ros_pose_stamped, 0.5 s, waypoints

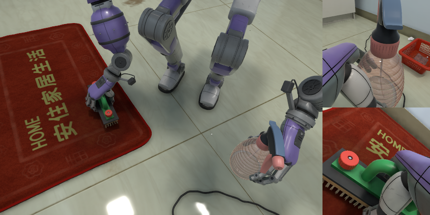R 310 -275 37, -1 0 -100, 82 -57 -1, 46, tips 15 11 124, 20 72 125, 4 71 125, -13 71 121. L 409 267 256, 24 -55 -80, -91 -41 0, 81, tips 15 -1 124, 21 -96 125, 4 -97 125, -13 -91 122. Base. Camera 761 123 775, -59 -20 -78, -42 90 9
right_pose: {position: {x: 0.3104, y: -0.2746, z: 0.0366}, orientation: {x: -0.886, y: -0.464, z: 0.006, w: 0.003}}
right_gripper: {position: 0.0456}
right_thumb: {thumb_x: 0.0151, thumb_y: 0.0108, thumb_z: 0.1240}
right_index: {index_x: 0.0202, index_y: 0.0715, index_z: 0.1252}
right_middle: {middle_x: 0.0040, middle_y: 0.0714, middle_z: 0.1245}
right_ring: {ring_x: -0.0128, ring_y: 0.0715, ring_z: 0.1214}
left_pose: {position: {x: 0.4091, y: 0.2667, z: 0.2562}, orientation: {x: 0.797, y: -0.514, z: 0.265, w: 0.174}}
left_gripper: {position: 0.0807}
left_thumb: {thumb_x: 0.0150, thumb_y: -0.0007, thumb_z: 0.1242}
left_index: {index_x: 0.0206, index_y: -0.0961, index_z: 0.1254}
left_middle: {middle_x: 0.0043, middle_y: -0.0968, middle_z: 0.1254}
left_ring: {ring_x: -0.0126, ring_y: -0.0908, ring_z: 0.1215}
base: {forward: 0.0000, left: 0.0000, turn_left: 0.000}

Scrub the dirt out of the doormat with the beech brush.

right_pose: {position: {x: 0.2978, y: -0.3147, z: 0.1228}, orientation: {x: -0.893, y: -0.450, z: 0.006, w: 0.003}}
right_gripper: {position: 0.0305}
right_thumb: {thumb_x: 0.0168, thumb_y: 0.0553, thumb_z: 0.1119}
right_index: {index_x: 0.0200, index_y: 0.0469, index_z: 0.1173}
right_middle: {middle_x: 0.0041, middle_y: 0.0596, middle_z: 0.1205}
right_ring: {ring_x: -0.0123, ring_y: 0.0647, ring_z: 0.1197}
left_pose: {position: {x: 0.3873, y: 0.2585, z: 0.3047}, orientation: {x: 0.708, y: -0.630, z: 0.235, w: 0.216}}
left_gripper: {position: 0.0658}
left_thumb: {thumb_x: 0.0164, thumb_y: -0.0447, thumb_z: 0.1172}
left_index: {index_x: 0.0193, index_y: -0.0658, index_z: 0.1254}
left_middle: {middle_x: 0.0049, middle_y: -0.0817, middle_z: 0.1244}
left_ring: {ring_x: -0.0118, ring_y: -0.0868, ring_z: 0.1216}
base: {forward: 0.0001, left: -0.0001, turn_left: 0.000}
